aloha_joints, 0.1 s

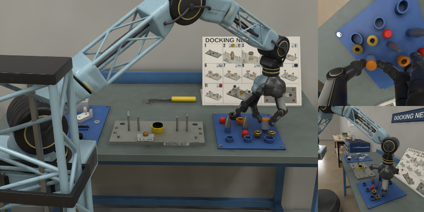R joints 56 52 10 70 -9 59 -105, 593 -640 53, 0 0 -100, 51 86 0, 22, tips 0 -23 175, 30 107 170, 0 22 177, -30 107 170. Torso joints 478. Base. Camera -911 -462 750, 91 13 -40, 14 -99 -1
[0.969, 0.908, 0.167, 1.222, -0.152, 1.026, -1.828, 0.15, 0.000, -0.023, 0.175, 0.030, 0.107, 0.170, 0.000, 0.022, 0.177, -0.030, 0.107, 0.170, 0.478, 0.000, 0.000, 0.000]

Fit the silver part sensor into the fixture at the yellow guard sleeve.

[0.970, 0.908, 0.168, 1.222, -0.152, 1.026, -1.828, 0.05, 0.000, 0.005, 0.162, 0.030, 0.099, 0.175, 0.000, -0.021, 0.154, -0.030, 0.099, 0.175, 0.478, 0.000, 0.000, 0.000]
